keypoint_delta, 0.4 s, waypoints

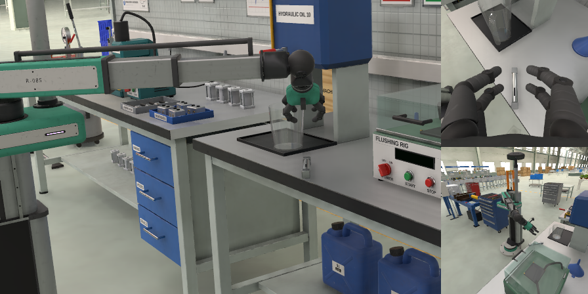R 217 430 2053, 9 69 71, 99 -1 -12, 41, tips 18 -29 146, 18 28 147, -18 29 146, -18 -29 146. Camera 610, -2 24 97, 100 7 0

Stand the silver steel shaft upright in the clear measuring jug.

R500594500495501500504501499t500500500i500500500m500501500r500500500
